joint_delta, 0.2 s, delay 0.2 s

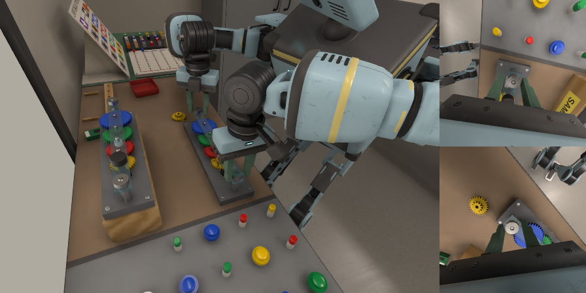R joints 122 48 -73 121 99 -104 -146, 430 -202 81, 0 0 -100, -64 76 0, 36. L joints 146 20 -106 94 -68 82 142, 511 65 81, 0 0 -100, 96 -29 0, 36. Torso joints 330. Base. Camera 771 291 458, -50 -56 -66, -77 63 5

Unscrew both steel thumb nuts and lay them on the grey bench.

R522506475501509516993500 L460507554497464540016500 B500500500
